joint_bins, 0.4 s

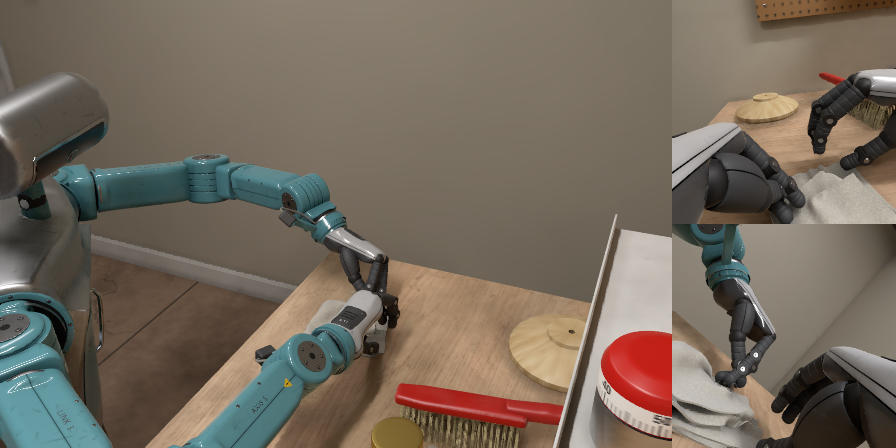R joints 109 75 -97 121 38 -14 51, 604 -215 30, 51 37 -78, 63 45 63, 27, tips 15 25 125, 21 67 125, 4 67 126. L joints 100 13 -78 80 79 -43 47, 610 -134 19, -20 -57 -79, -86 49 -14, 0, tips 13 -62 118, 21 -45 124, 5 -40 121. Torso joints 129. Camera 330 -939 642, 25 84 -48, 95 -31 -5

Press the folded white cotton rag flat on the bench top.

150 126 109 126 158 135 103 68 128 130 128 128 128 128 128 128 128 128 128 128 128 128 128 128 0 128 128 128 128 128 128 128 128 128 128
